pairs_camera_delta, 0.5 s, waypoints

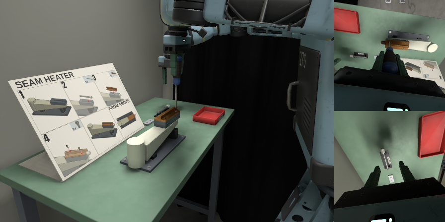R 19 -139 1099, 0 95 32, 89 15 -43, 52. L 35 -141 807, -2 94 34, -55 27 -79, 29. Base. Camera 1239, 1 -94 -33

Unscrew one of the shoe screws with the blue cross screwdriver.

R: position x=+0 y=-1 z=+0 | L: position x=+0 y=+5 z=-2 rotation rx=+1.4 ry=-61.2 rz=-21.8 grip=-29 | base forward=+0 left=+0 turn_left=+0.0
